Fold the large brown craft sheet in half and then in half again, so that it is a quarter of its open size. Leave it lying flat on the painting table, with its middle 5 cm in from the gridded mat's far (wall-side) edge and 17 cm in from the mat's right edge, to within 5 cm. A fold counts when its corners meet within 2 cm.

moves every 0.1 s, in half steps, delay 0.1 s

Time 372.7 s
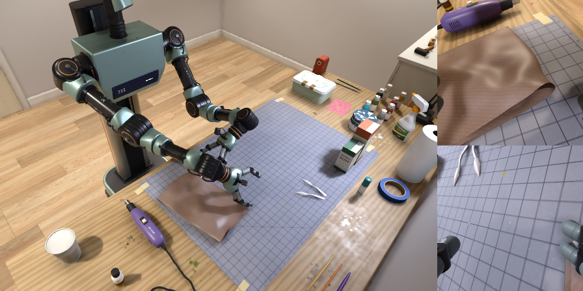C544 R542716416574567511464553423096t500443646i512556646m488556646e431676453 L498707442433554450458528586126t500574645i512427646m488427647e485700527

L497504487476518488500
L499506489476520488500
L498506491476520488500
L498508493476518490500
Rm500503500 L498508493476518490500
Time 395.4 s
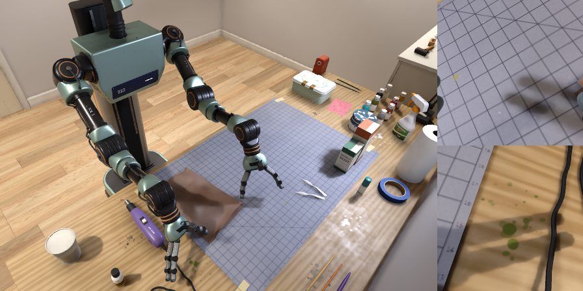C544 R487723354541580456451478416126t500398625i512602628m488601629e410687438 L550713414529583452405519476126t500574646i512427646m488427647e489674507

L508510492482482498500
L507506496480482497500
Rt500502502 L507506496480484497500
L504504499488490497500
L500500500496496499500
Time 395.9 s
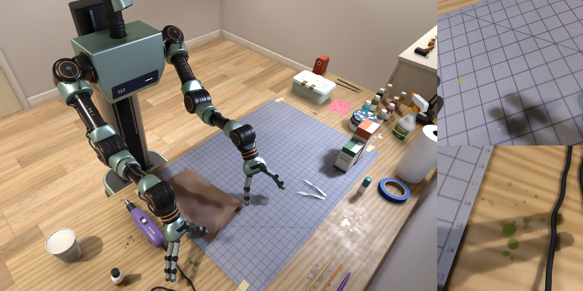C544 R487723354541580456451478416126t500398625i512602628m488601629e410687438 L553715411539574445411516458126t500574646i512427646m488427647e485681509

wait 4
L500498502
hold
hold
Lt500502499i500498500m500498499
Lt500509495i500491496m500490496
Lt500519488i500481490m500480490
Lt500524483i500475485m500475485
Lt500520484i500478485m500479485
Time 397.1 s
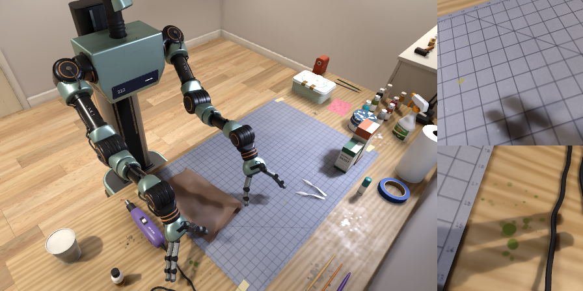C544 R487723354541580456451478416126t500398625i512602628m488601629e410687438 L553715411540573445411516457126t500582641i512419643m488419643e485682509

Rt500503502 Li500487490
hold
hold
hold
L505508497
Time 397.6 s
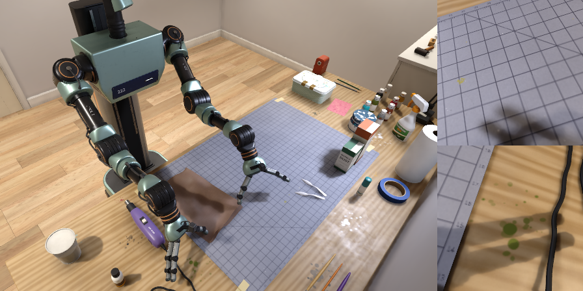C544 R487723354541580456451478416126t500398626i512602628m488601629e410687438 L553715411540573445411516457126t500602626i512398629m488398629e485682509

Rt500502502 L508516494
L505524495498498500500
L500528498
L498528501500500500500
L498520501
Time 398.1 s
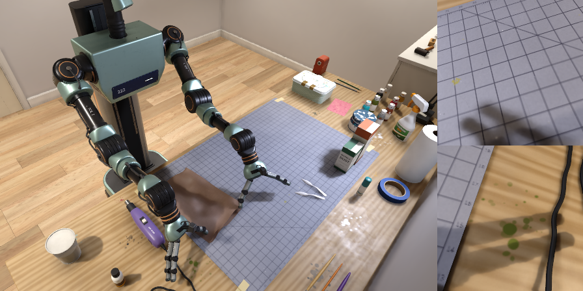C544 R487723354541580456451478416126t500398625i512602628m488601629e410687438 L554720410540573444411516456126t500602626i512398629m488398629e486680509

L498514501
L500510502
hold
L499500504
hold
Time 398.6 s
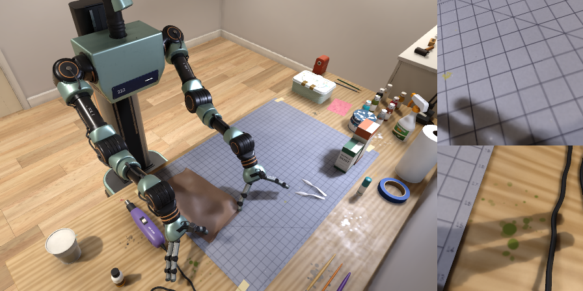C544 R487723354541580456451478416126t500398625i512602628m488601629e410687438 L554724410540573444411516457126t500602625i512398629m488398629e486680509

L498500501
hold
hold
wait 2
L500502502
L500504502
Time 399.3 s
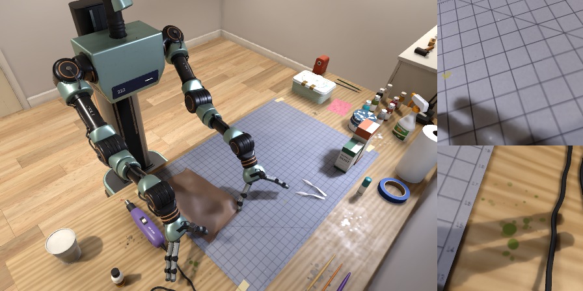C544 R487723354541580456451478416126t500398625i512602628m488601629e410687438 L554724410540573444411516457126t500602625i512398629m488398629e486680509

L500506502
hold
hold
hold
L499506504
L501506506
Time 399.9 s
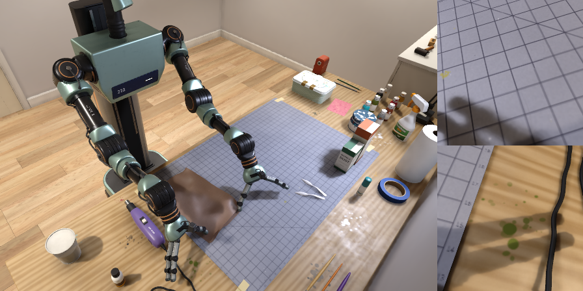C544 R487723354541580455451478416126t500398625i512602628m488601629e410687438 L554725410539573444411515457126t500602625i512398629m488398629e487680509

L501506511
L501506513
L501506513
L501508513
L503508513
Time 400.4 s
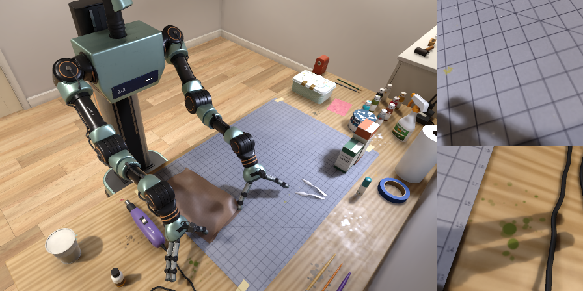C544 R487723354541580456451478416126t500398625i512602628m488601629e410687438 L554725411539573444411514456126t500602625i512398629m488398629e486682510

L503508513t500499501
L503508513
hold
hold
hold
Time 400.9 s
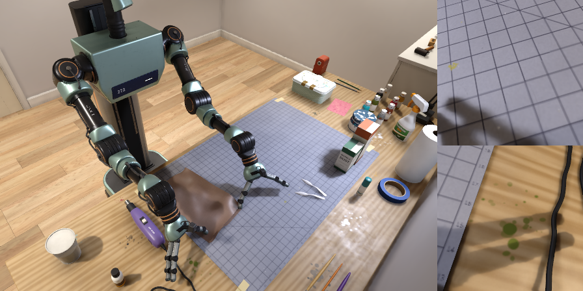C544 R487723354541580455451478416126t500398625i512602628m488601629e410687438 L555725413539573444411514456126t500603625i512398629m488398629e486684511

Rt500502503
L501510506t500498501
L501512506
Rt500503502
hold
L501514504
hold
Lt500499501
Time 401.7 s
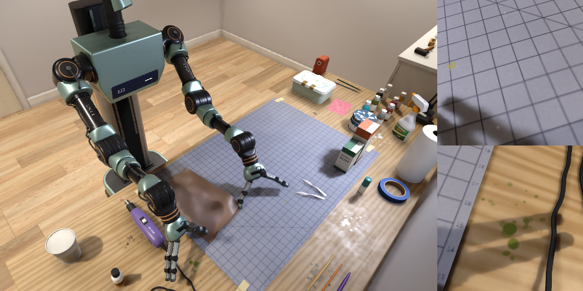C544 R487723354541580455451478416126t500398626i512602628m488601629e410687438 L554725413539573443411513456126t500602625i512398629m488398629e486684511

hold
L501512506
L501512506
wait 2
L501514506
R496506499
R495506497
R493506494
R491506494t500503502
R492506492
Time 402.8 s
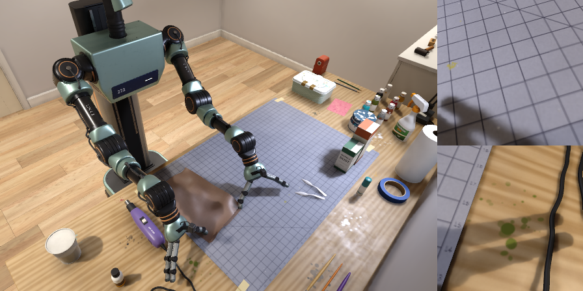C544 R487723353541580455451478416126t500397625i512602628m488601629e410687438 L555725413538573443411513456126t500602625i512398629m488398629e486684511

R492504492
R492504492
R492506492 Lt500498502
R493506494
hold
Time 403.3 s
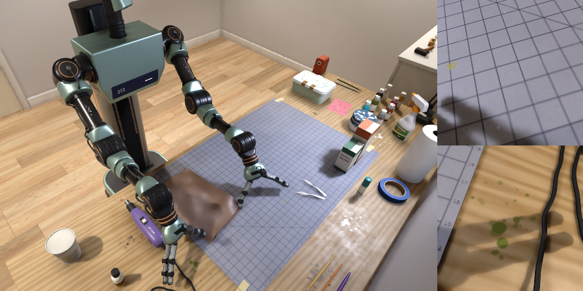C544 R485723351541580455451478416126t500398625i512602628m488601629e409687436 L555725413538573443411513456126t500602625i512398629m488398629e486684511

hold
L499514506
Rt500502502 Lt500497502
hold
R496500499
R498494500
R498486500
R500476502
R500468502t500499499
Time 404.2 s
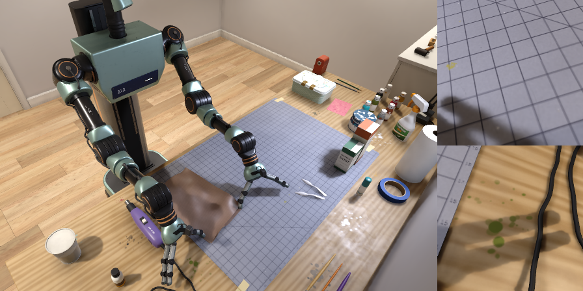C544 R485722351540580455451477416126t500399627i512602628m488601629e409687436 L554725413538573443411512456126t500602625i512398629m488398629e486684512

R501464502 L501514506
R502464500
R501470502t500499499
R500480502
R500492502
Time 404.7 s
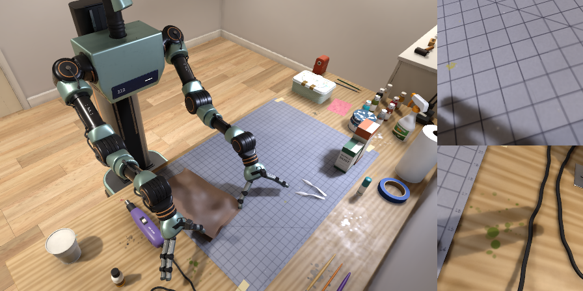C544 R485714351540579454451476416126t500399626i512602628m488601629e410685436 L554725413538573443411512456126t500602625i512398629m488398629e486684512

hold
hold
hold
Lt500498502
R502500500
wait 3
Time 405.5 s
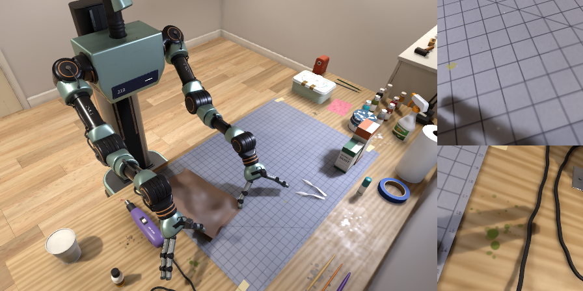C544 R485713351540580454451476416126t500398626i512602628m488601629e410685435 L555725413538573443411512456126t500602625i512398629m488398629e486684512

L499506506
L499498506
L499488506
L497476505
L490464500
L483458496t500501499
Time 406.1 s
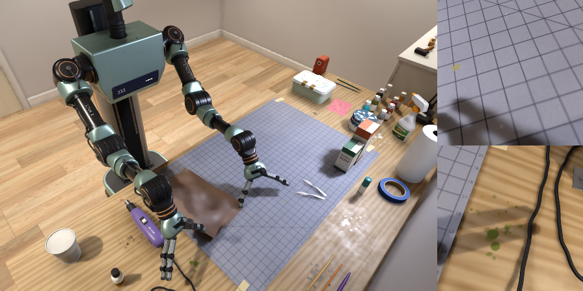C544 R485713351540580454451476416126t500398626i512602628m488601629e410685435 L555723413539573444411515457126t500601627i512398629m488398629e485684511

L479460495
L478468497
L486482499t500501499
L496492501
hold
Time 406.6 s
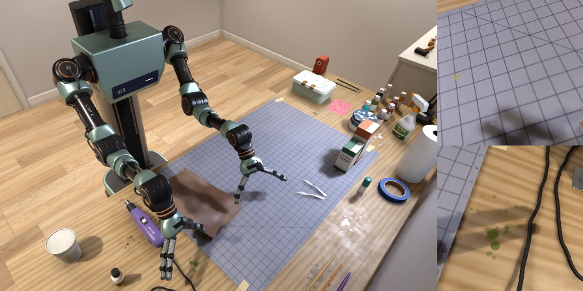C544 R485713351540580454451476416126t500398626i512602628m488601629e410685435 L550715412540573444411516457126t500601626i512398629m488398629e482685510

hold
R507494512
R515494522
R519500525
R514506520500500502500
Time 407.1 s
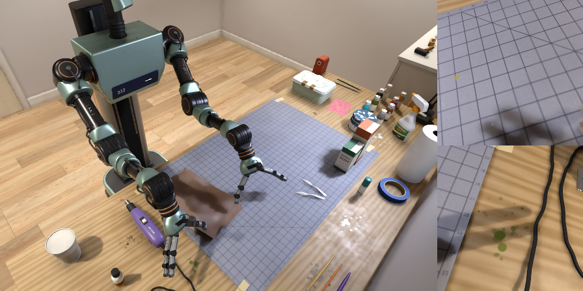C544 R487713353540580454451476416126t500398626i512602628m488601629e411685437 L550715412540573444411516457126t500602626i512398629m488398629e482684510

R507512512
R502516507
R500516502
R498514501
R498512501
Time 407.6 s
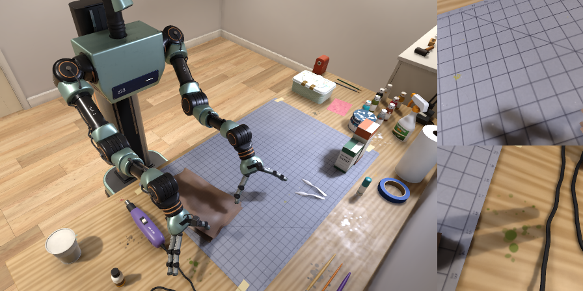C544 R489717355539580454452475416126t500398626i512602628m488601629e412686439 L550715412540573444411516457126t500602626i512398629m488398629e482684510

R498510501
R498510501
R498508501
hold
hold
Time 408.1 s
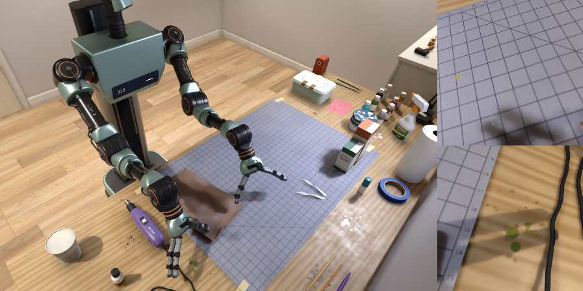C544 R489720355539580454452476416126t500398626i512602628m488601629e412687439 L550715412540573444411516457126t500602626i512398629m488398629e482684510

R500498502
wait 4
R498496501
R498494501
R498492501
R498490501
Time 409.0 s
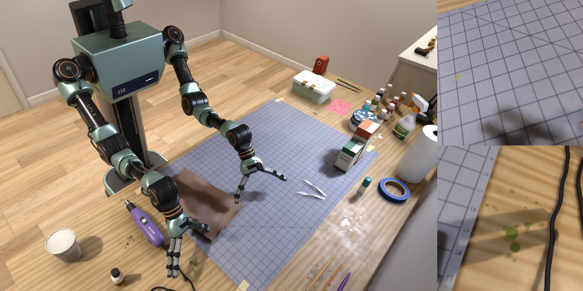C544 R489720355539580454452476416126t500398626i512602628m488601629e412687439 L550715412540573444411516457126t500602626i512398629m488398629e482684510

R498490501
R498492501
R498492501
R498490501
R500490502
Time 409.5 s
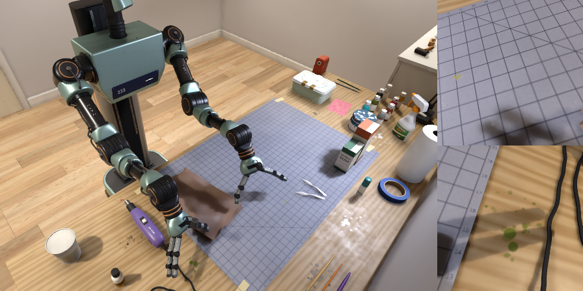C544 R488718354539580454452475416126t500398626i512602628m488601629e412687438 L550715412540573444411516457126t500602626i512398629m488398629e482684510

R500492502
R500492502
R500490502
R498490501
R498490501
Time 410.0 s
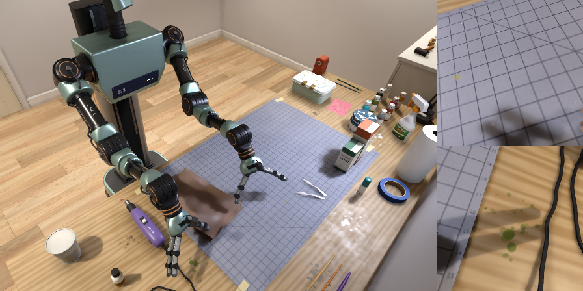C544 R488717354539580454452475416126t500398626i512602628m488601629e412686438 L550715412540573444411516457126t500602626i512398629m488398629e482684510

R498492501
R500490502
R500490502
R500488502
R499486504
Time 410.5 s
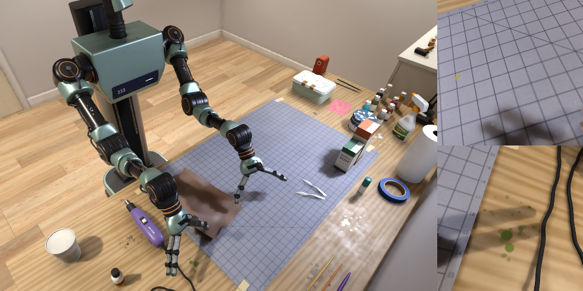C544 R488715354539580454452475416126t500398626i512602628m488601629e412686438 L550715412540573444411516457126t500602626i512398629m488398629e482684510

R499484504
hold
hold
hold
hold
hold
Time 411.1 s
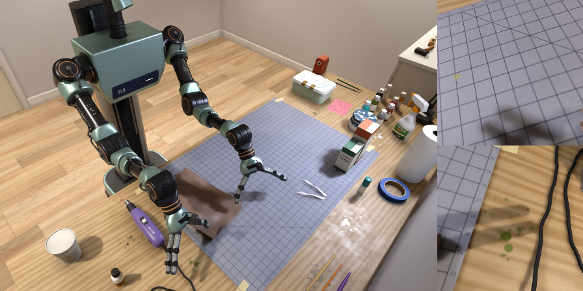C544 R488713354539580454452475416126t500398626i512602628m488601629e412685438 L550715412540573444411516457126t500602626i512398629m488398629e482684510

R497496503
hold
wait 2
R500502502 L508496494
R501508504 L516498485
R502514507 L520502484
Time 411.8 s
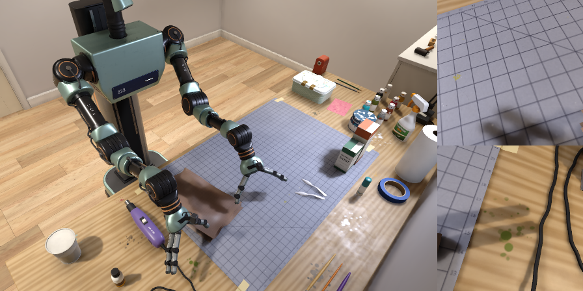C544 R488713354539580454452475416126t500398626i512602628m488601629e412685438 L551715411540573444411516457126t500602626i512398629m488398629e483683509

R502514507 L520510486
R501514504 L517514490
R498512501 L511518497
R498512501 L504518499
R498512501 L501518502
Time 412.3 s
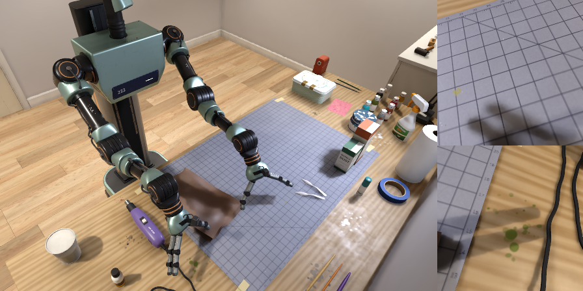C544 R489717355539580454452475416126t500398626i512602628m488601629e412687439 L556718407540573445411516457126t500602626i512398629m488398629e489674507

R498510501 L500514502
R498510501 L499514504
R498508501 L497508503
R498506501 L497506505
R498504501 L497504503
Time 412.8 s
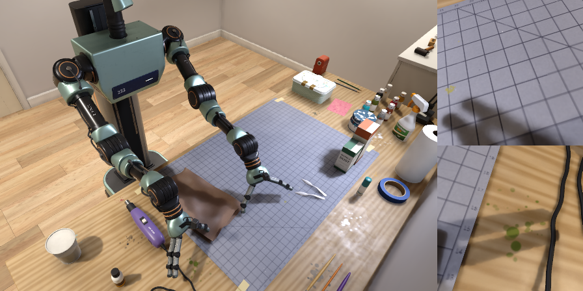C544 R488720355539580454452476416126t500398626i512602628m488601629e412687439 L557723407540573445411516457126t500602626i512398629m488398629e490672507

R498504501
R500502502 L497498503
R500500502 L497498505
hold
hold
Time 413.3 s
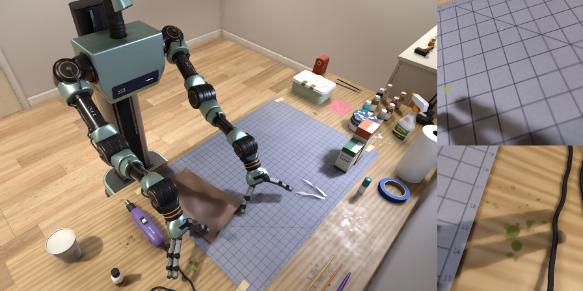C544 R488722355539580454452476416126t500398626i512602628m488601629e411687439 L557724407540573445411516457126t500602626i512398629m488398629e490672506

hold
hold
L497496505
L496494507
hold
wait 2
